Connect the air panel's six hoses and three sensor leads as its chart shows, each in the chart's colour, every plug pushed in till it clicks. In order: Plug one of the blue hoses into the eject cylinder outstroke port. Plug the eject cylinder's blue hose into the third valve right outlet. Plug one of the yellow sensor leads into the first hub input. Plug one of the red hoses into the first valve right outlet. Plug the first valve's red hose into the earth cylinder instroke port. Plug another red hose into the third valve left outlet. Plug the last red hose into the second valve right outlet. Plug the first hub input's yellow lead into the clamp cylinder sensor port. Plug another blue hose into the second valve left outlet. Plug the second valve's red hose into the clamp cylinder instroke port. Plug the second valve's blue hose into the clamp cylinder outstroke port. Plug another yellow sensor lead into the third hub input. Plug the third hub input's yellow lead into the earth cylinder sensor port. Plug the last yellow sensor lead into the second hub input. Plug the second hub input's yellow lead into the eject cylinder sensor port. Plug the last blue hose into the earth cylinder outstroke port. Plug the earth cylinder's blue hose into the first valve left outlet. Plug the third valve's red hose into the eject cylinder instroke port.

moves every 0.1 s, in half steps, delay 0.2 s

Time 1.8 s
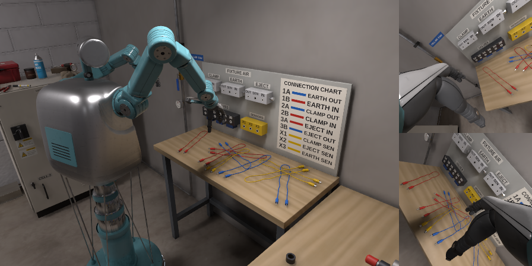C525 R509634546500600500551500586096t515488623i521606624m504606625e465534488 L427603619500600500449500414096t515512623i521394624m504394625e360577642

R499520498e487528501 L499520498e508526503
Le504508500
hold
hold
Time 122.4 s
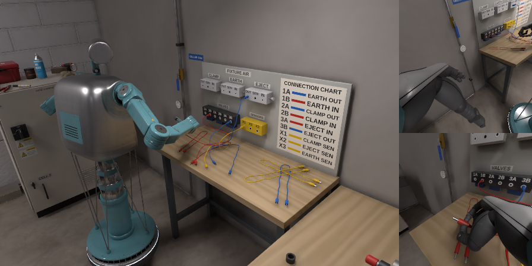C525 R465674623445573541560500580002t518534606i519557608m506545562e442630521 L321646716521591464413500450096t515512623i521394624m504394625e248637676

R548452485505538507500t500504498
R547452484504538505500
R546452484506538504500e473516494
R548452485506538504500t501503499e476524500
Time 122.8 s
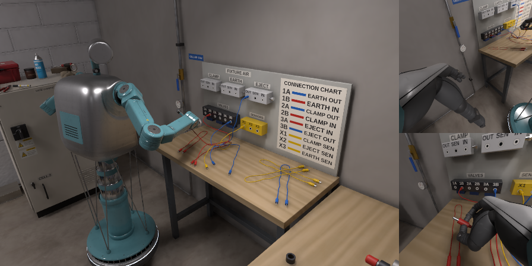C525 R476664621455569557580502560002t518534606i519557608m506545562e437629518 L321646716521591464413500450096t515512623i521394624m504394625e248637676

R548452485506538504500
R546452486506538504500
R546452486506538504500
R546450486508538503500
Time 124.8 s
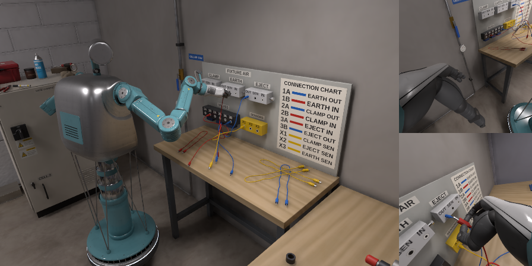C525 R529612609557548567575505434001t518535606i519556608m506545562e462622534 L321646716521591464413500450096t515512623i521394624m504394625e248637676

R514500562500516500500
R507512571496508502500
R501520572496502506500
R497524563492500512500e524402564
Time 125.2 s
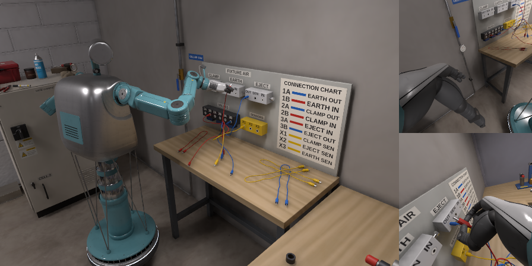C525 R534611619566546559565505424001t518535606i519556608m506545562e472600542 L321646716521591464413500450096t515512623i521394624m504394625e248637676

R498522551486498517500e517430558
R499520533482498523500
R501518517479496527500
R501516508478496529500
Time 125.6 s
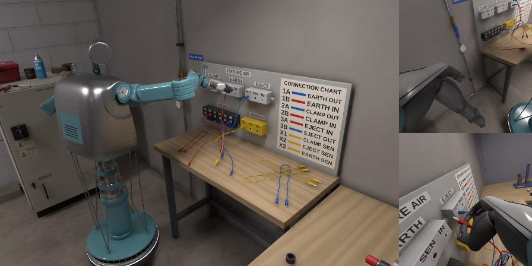C525 R533616630561557555564505423001t518535606i519556608m506545562e476584554 L321646716521591464413500450096t515512623i521394624m504394625e248637676

R502516505476496530500t501508496i501492495
R503514503474498531500t501507497i501492496
R503514503474498531500t501506498i501493497
R503514503476498530500t501507497i501492496
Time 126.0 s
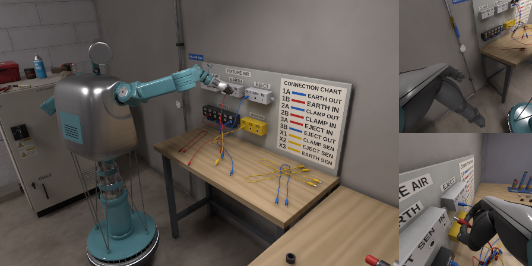C525 R533620632546576545564506424001t518535606i518556608m506545562e476577561 L321646716521591464413500450096t515512623i521394624m504394625e248637676

R503516503478498529500t501504498i501495497
R503514503480498524500
R503510503484498518500
R503506501490498513500
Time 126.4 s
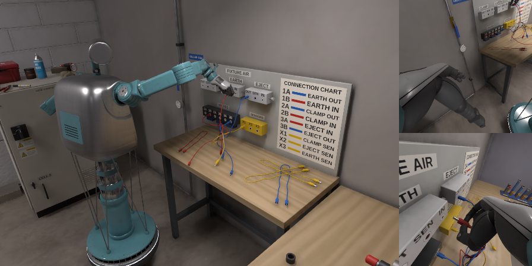C525 R533624632528591532564507423002t518534606i518557608m506545562e476572570 L321646716521591464413500450096t515512623i521394624m504394625e248637676

R501504502493498510500
R500502500
hold
hold
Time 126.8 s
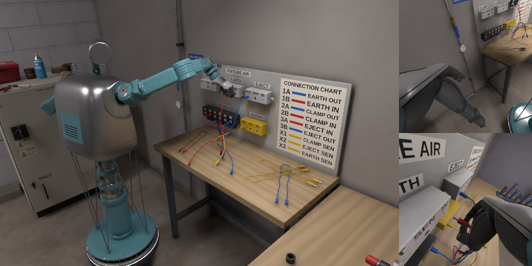C525 R533626632519595525564508424002t518534606i518557608m506545562e476571574 L321646716521591464413500450096t515512623i521394624m504394625e248637676

R500500500
hold
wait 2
R507500506498502501500
R512502512497504503500
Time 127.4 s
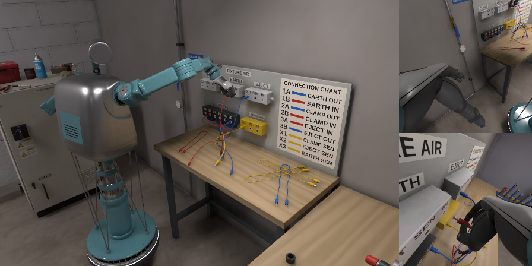C525 R533626632519595525564507424002t518534606i518557608m506545562e476571574 L321646716521591464413500450096t515512623i521394624m504394625e248637676

R516502517495506504500
R516502517495506504500
R513500514
R511500510
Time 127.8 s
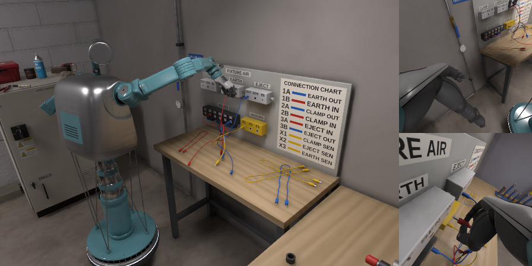C525 R536626634517596522562507422002t518534606i518557608m506545562e477571581 L321646716521591464413500450096t515512623i521394624m504394625e248637676

R510498507
R508500508
R507498506506500493500
R503498503511500484500
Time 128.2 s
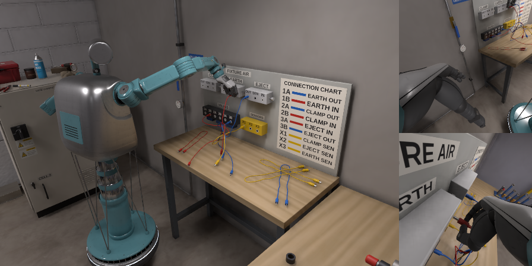C525 R538626636517596521561507421002t518534606i518557608m506545562e477571584 L321646716521591464413500450096t515512623i521394624m504394625e248637676

R503498501514502481500i501494497
R503500501514502481500t501506498i501493496
R501500502510502487500
Rt502508497i502491495
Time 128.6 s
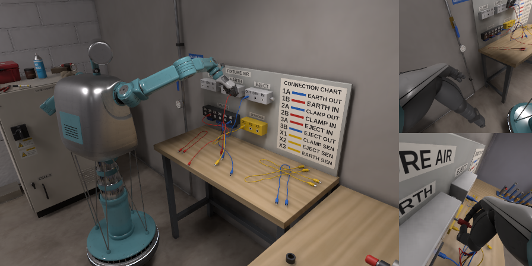C525 R539626637526592528561506421002t518534606i518557608m506545562e477571579 L321646716521591464413500450096t515512623i521394624m504394625e248637676

R501498502502500499500t502509496i502490494
Rt502510496
hold
Rt502512494i503488492m500500501
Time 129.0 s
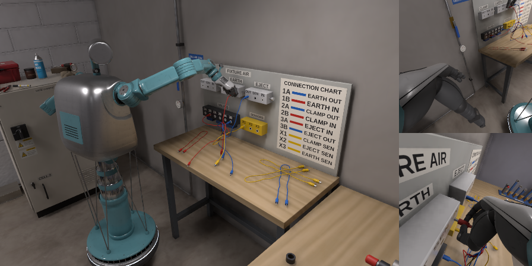C525 R539626637530590531561507421001t518534606i518556608m506545562e477572578 L321646716521591464413500450096t515512623i521394624m504394625e248637676

Rt503519488i504481486
R502498504t504524485i506478483
hold
Ri506477483
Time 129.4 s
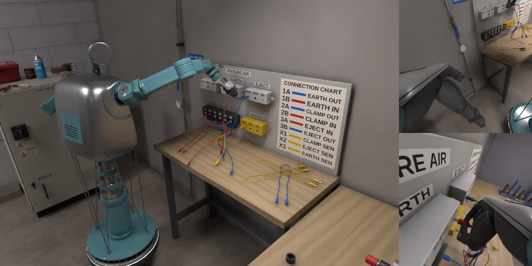C525 R539626637530590531561507421000t518535606i519556607m506545563e477572578 L321646716521591464413500450096t515512623i521394624m504394625e248637676

R504496505
R506496508m500500499
R509496511
R511496515
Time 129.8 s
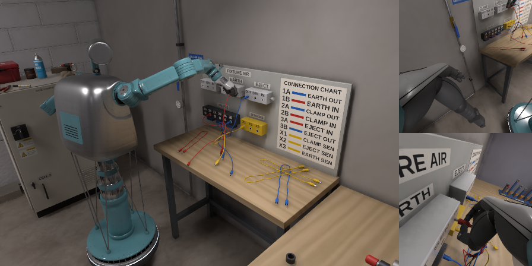C525 R539626637530590531561507421000t518536606i519556608m506545563e477571579 L321646716521591464413500450096t515512623i521394624m504394625e248637676

R511498515
R511496515
R512496519
R513496520
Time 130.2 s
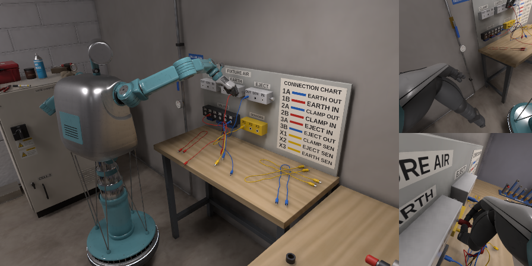C525 R540626638530590530561507421000t517536606i519556608m506545562e477572581 L321646715521591464413500450096t515512623i521394624m504394625e248637676

Rt505523484
R509498516
hold
hold
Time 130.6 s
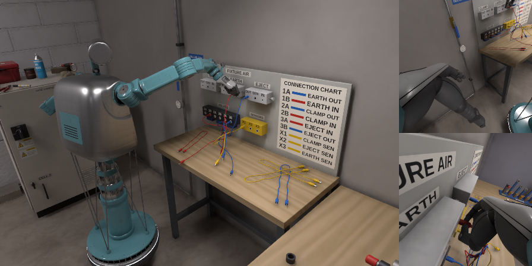C525 R542626640530590531560507421000t515536605i519556608m506545562e477572582 L321646715521591464413500450096t515512623i521394624m504394625e248637676

hold
R504498509
R502498504
R500500500
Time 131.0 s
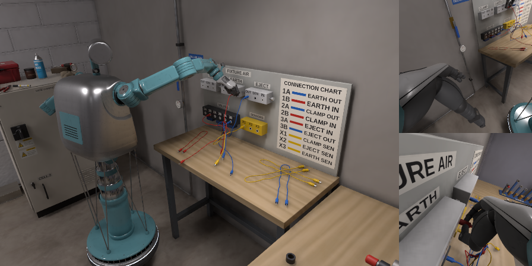C525 R541626640530590531560507420000t515537605i518557608m506545562e477572582 L321646715521591464413500450096t515512623i521394624m504394625e248637676

R498500496
hold
R499500498t504522485i505478484
Rt503518488i504481487m500500499
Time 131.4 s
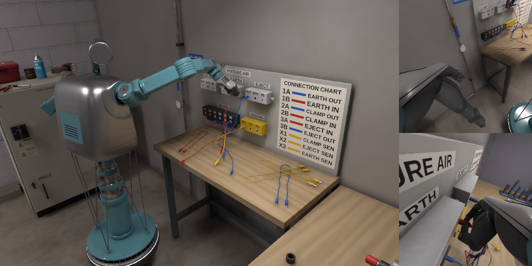C525 R541626639530590531561507421000t517536606i519556608m506545562e477572581 L321646716521591464413500450096t515512623i521394624m504394625e248637676

Rt502515492i503485491m500501498
Rt502511494i502488493
Rm501500500
Rt502513493i501487492m500499501
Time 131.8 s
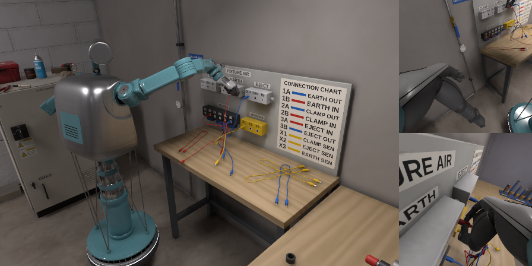C525 R541626639530590531561507421000t517536606i519556608m506546561e477572581 L321646716521591464413500450096t515512623i521394624m504394625e248637676

R500498500t502515491i500485490
Rt502518489i500483488m500500501
Rt503520488i503481486
Rt504522486i505479484
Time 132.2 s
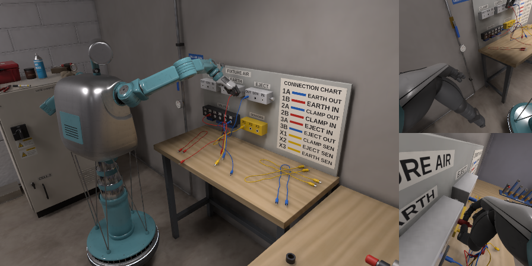C525 R541626639530590531561507421000t517535606i519556608m506545562e477572580 L321646716521591464413500450096t515512623i521394624m504394625e248637676

Rt504524484i505477482
hold
Rt503519489i504482488
Rt501507497i501493497
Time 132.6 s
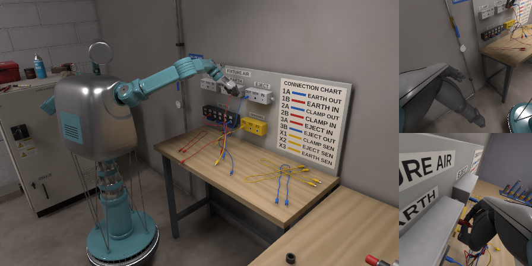C525 R541626639530590531561507421000t517536606i519556608m507545562e477572580 L321646716521591464413500450096t515512623i521394624m504394625e248637676

R500500500t500499500i499500500
Rt500499500i500501500
Rt500498500i500501499
Rt500498499i500502499
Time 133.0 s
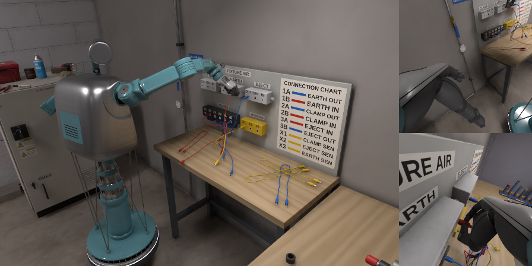C525 R541626639530590531561507421002t517534606i518557609m507545562e477572581 L321646716521591464413500450096t515512623i521394624m504394625e248637676

Rt500495501i499505499m500499502
Rt501495501i499506499m500498506
Rt501497500i500504499m500498507
Rt501501500i500501500m499499507
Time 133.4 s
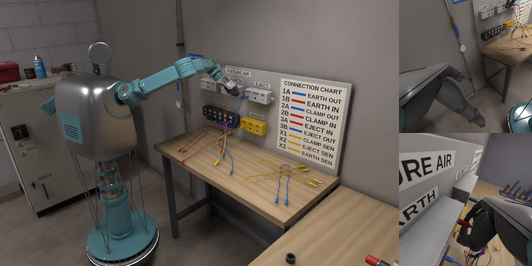C525 R541626639530590531561507421008t517530606i518561608m507545563e477572581 L321646716521591464413500450096t515512623i521394624m504394625e248637676

Rm499500506
R501500502t500502500
hold
Rm500500502
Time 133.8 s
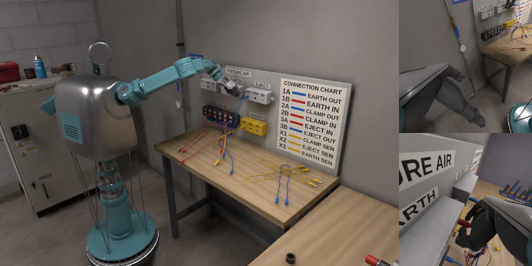C525 R541626639530590531561507421008t518530607i518564608m506543572e477572581 L321646716521591464413500450096t515512623i521394624m504394625e248637676

hold
hold
R497496499t500497500i500502500m500501500
R496492495
R492484492t500498500
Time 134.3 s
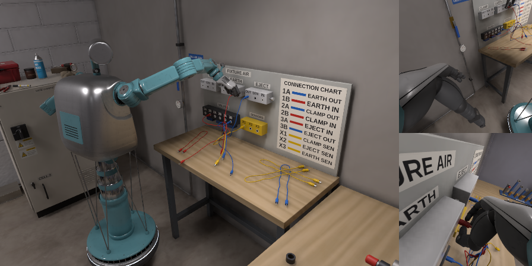C525 R541626639530590531561507421008t517530606i518564608m506543574e477572581 L321646716521591464413500450096t515512623i521394624m504394625e248637676

R489478490
R480470485
R476462480
R469454474
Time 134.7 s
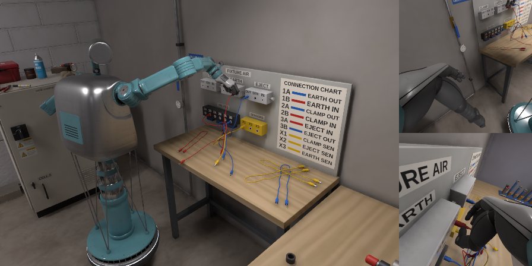C525 R539621637530590531561507421011t517528606i518566608m506544574e476570577 L321646716521591464413500450096t515512623i521394624m504394625e248637676

R465448470
R461446467
R459448466498498501500
R458458468498492501500
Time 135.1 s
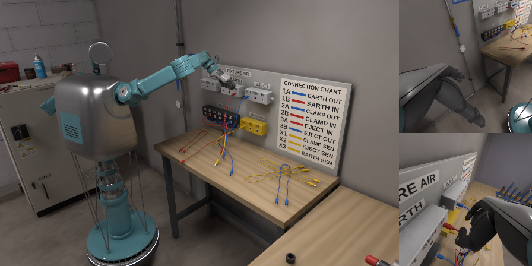C525 R531611631531590531561507421011t517528606i518566608m506544574e474567568 L321646716521591464413500450096t515512623i521394624m504394625e248637676

R460470474500488500500
R464486478500480500500
R467498484500474500500
R469512489500468500500
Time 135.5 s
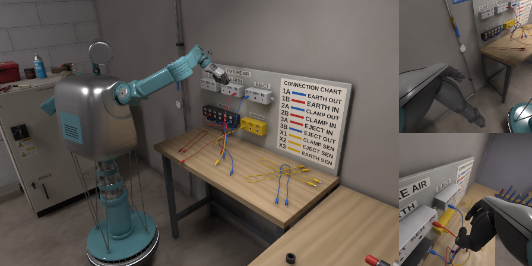C525 R523604625528590534568506427011t517528606i518566608m506544574e472569558 L321646716521591463413500450096t515512623i521394624m504394625e248637676

R473520494501464497500
R474526496501462497500
R472526497502460499500
R472526497500460500500
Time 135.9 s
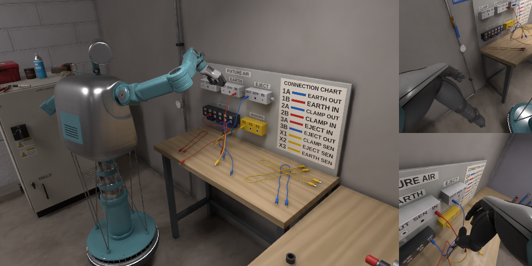C525 R517607624520589540584505446011t517528606i518566608m506544574e472580548 L321646716521591463413500450096t515512623i521394624m504394625e248637676

R474524496502460499500
R474524496502462499500
R474526496502462499500
R472526497502462499500e486578489
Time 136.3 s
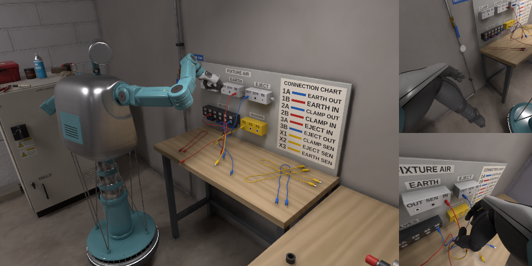C525 R510613623508589545596505473011t517528606i518566608m506544574e472599542 L321646716521591464413500450096t515512623i521394624m504394625e248637676

R472526497502460499500
R472526495500460500500
R472526497502462499500
R475524498503462501500
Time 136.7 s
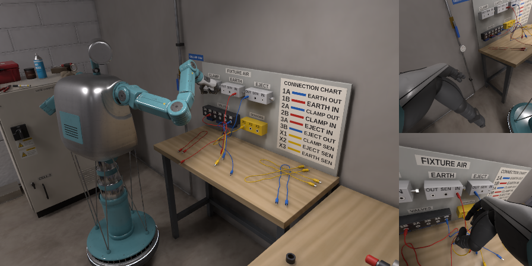C525 R504618622496588547600504501011t517528606i518566608m506544574e468615540 L321646716521591464413500450096t515512623i521394624m504394625e248637676

R475526498503460501500
R472526497503460501500
R472526497500462500500
R473524499500462500500
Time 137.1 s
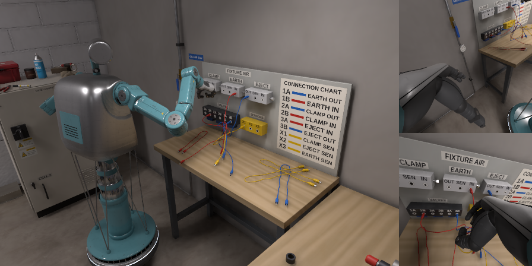C525 R498623622483587545596504529011t517528606i518566608m506544574e464627539 L321646716521591464413500450096t515512623i521394624m504394625e248637676

R473524499503460501500
R473526499503460501500
R473526499503462501500
R473526499503462501500
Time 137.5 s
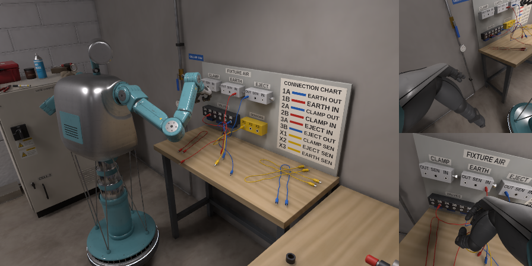C525 R492628621470587539584504555011t517528606i518566608m506544574e460633539 L321646716521591464413500450096t515512623i521394624m504394625e248637676

R473524499501460502500
R473524499501460502500
R473524499502462499500
R471526499503462501500
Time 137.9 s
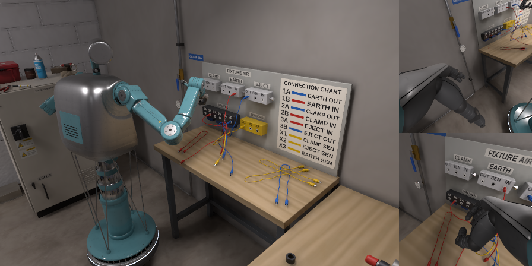C525 R486634621460586530565503576011t517528606i518566608m506544574e458636540 L321646716521591464413500450096t515512623i521394624m504394625e248637676

R471526499501462502500
R472524501501460502500
R473524499501460502500
R471526499501462502500
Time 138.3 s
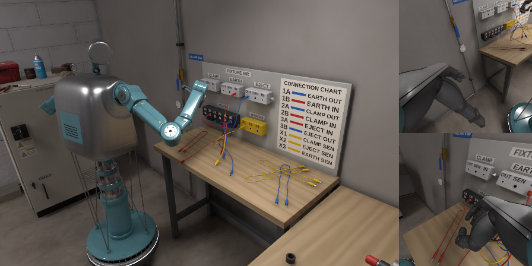C525 R479639620452586519541502591011t517528606i518566608m506544574e458638541 L321646716521591464413500450096t515512623i521394624m504394625e248637676

R471526499501462502500e510494502
R471524499501460502500
R472524501501460502500
R472524501501462502500
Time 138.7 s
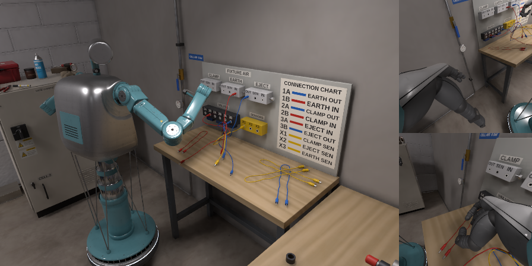C525 R473644620448585505513502599011t517528606i518566608m506544574e460637542 L321646716521591464413500450096t515512623i521394624m504394625e248637676

R471526499501462502500
R470526500501462502500
R470524500501462502500
R470524500499462503500
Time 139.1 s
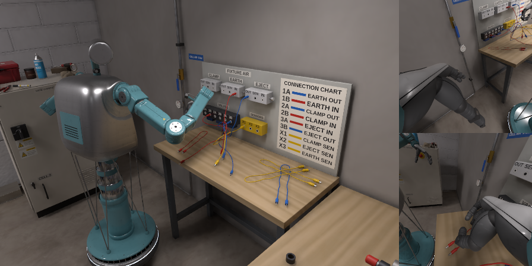C525 R467650619447585491485501599011t517528606i518566608m506544574e463636545 L321646716521591464413500450096t515512623i521394624m504394625e248637676

R470524500499462503500
R470524500501460502500e517486519
R470526500501460502500e517486519
R470526500501462502500e517492523
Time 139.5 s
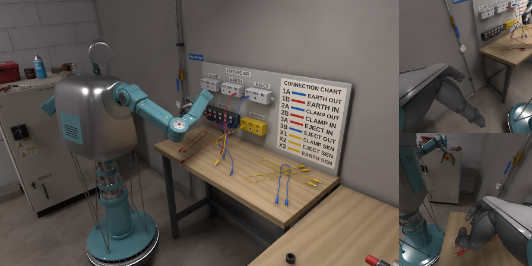C525 R460655619451584476458501591011t517528606i518566608m506544574e466635549 L321646716521591464413500450096t515512623i521394624m504394625e248637676

R470524500499462503500e516496526
R470524500499462503500e515498529
R470524500498462501500e514498531
R468526501501462502500e514496531
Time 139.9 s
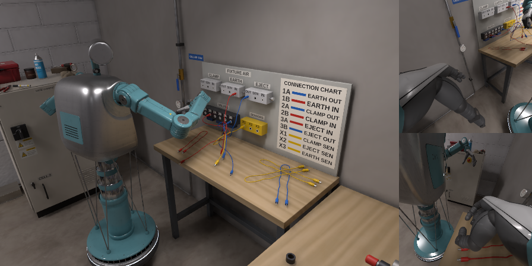C525 R454660618458583463434501575011t517528606i518566608m506544574e469633554 L321646716521591464413500450096t515512623i521394624m504394625e248637676

R470526502501462502500e513496534
R481532506499466503500e508506538
R492540512498472501500e506512543
R507550521500480500500e506512548
